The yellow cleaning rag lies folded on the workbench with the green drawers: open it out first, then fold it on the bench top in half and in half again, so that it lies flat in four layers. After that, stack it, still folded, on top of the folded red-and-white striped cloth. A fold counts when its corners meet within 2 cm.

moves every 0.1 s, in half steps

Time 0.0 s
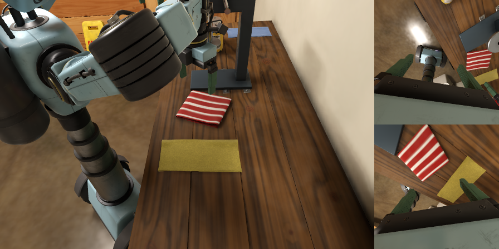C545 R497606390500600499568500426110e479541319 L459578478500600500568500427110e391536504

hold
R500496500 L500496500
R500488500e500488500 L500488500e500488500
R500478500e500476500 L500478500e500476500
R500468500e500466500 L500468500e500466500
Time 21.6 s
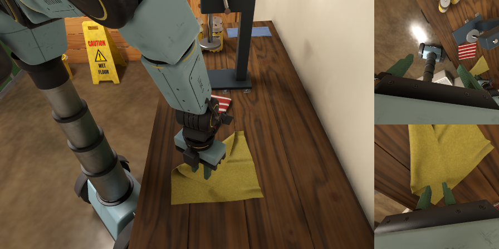C545 R498634332500600500581500442028e481511311 L459531478500600500568500427110e391489504

hold
hold
R502502499498498501500
R508512500498496501500
R515522502500496500500
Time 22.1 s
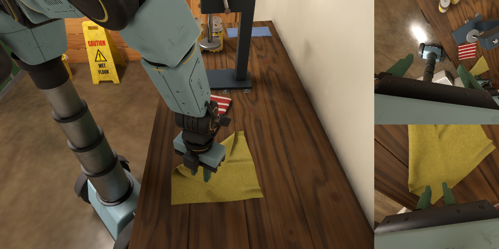C545 R499636332500600500583500444028e481512311 L459531478500600500568500427110e391489504

R518526503500494500500
R518526505500494500500
R518526505500494500500
R516526504500492500500
R511526501500492500500
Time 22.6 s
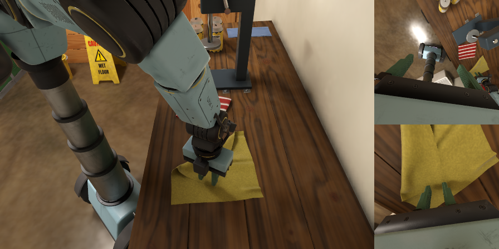C545 R503643333500600500586500450028e483521310 L459531478500600500568500427110e391489504

R504524501500494500500
R502516499
R500508500
R500506500
R500504500
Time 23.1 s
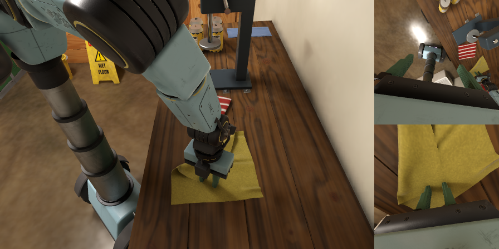C545 R504645333500600500587500452028e483524309 L459531478500600500568500427110e391489504

hold
R500502500500500500497
hold
R498502501500498500497
hold
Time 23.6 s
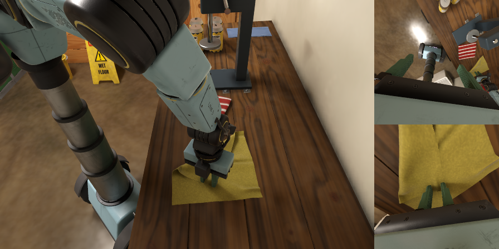C545 R504645333500600500588500452022e483524309 L459531478500600500568500427110e391489504

R496502501500502500497
R496504501500500500500
R498502501500498500497
R496502501
R498504501500502500497
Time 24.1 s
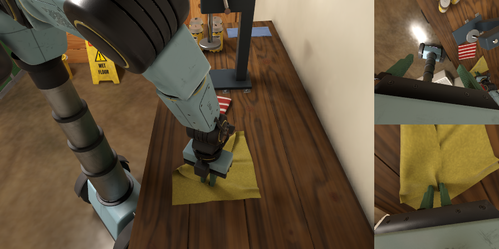C545 R503645333500600500588500452013e483524309 L459531478500600500568500427110e391489504

hold
R498502501500500500497
hold
R500502500502502499497
hold
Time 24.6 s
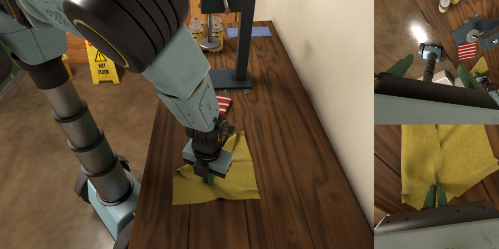C545 R503645333501600500587500451006e483523309 L459531478500600500568500427110e391489504

hold
R499496502
R495486505
R495474510500500500497
R493466512
